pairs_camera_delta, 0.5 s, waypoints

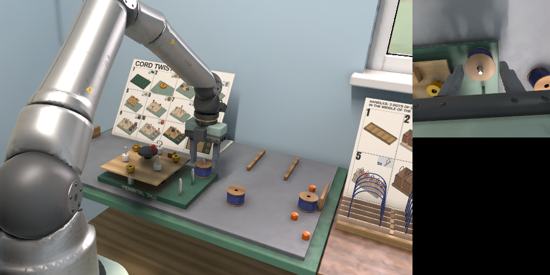R -6 69 1065, -5 93 37, 89 21 -40, 58. Base. Camera 539, 5 -93 -38

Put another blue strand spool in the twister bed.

position x=+66 y=+8 z=-86 rotation rx=+0.1 ry=+0.0 rz=+0.0 grip=+10 | base forward=+0 left=+0 turn_left=+0.0
